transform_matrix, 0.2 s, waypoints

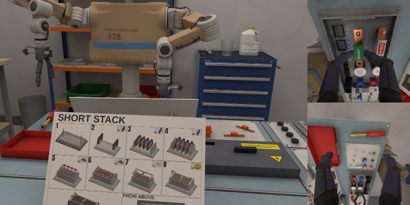R 345 -330 225, 0 0 -100, -100 0 0, 126, tips 0 -74 146, 0 74 147. L 308 202 74, 0 -1 -100, 100 -1 0, 19, tips 0 18 145, 0 -17 146. Base. Camera 1538 267 537, -94 -8 -32, -9 100 1
right matrix: 0.005 -1.000 -0.005 0.345 -1.000 -0.005 0.001 -0.330 -0.001 0.005 -1.000 0.225; gripper: 0.126; thumb: 0.000 -0.074 0.146; index: 0.000 0.074 0.147
left matrix: 0.006 1.000 -0.001 0.308 1.000 -0.006 -0.007 0.202 -0.007 -0.001 -1.000 0.074; gripper: 0.019; thumb: 0.000 0.018 0.145; index: 0.000 -0.017 0.146
base: 0.000 0.000 0.000

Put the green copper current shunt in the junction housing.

right matrix: 0.005 -1.000 -0.005 0.345 -1.000 -0.005 0.000 -0.330 0.000 0.005 -1.000 0.226
left matrix: 0.006 1.000 -0.001 0.308 1.000 -0.006 -0.007 0.200 -0.007 -0.001 -1.000 0.071; gripper: 0.004; thumb: 0.000 -0.010 0.129; index: 0.000 0.025 0.119
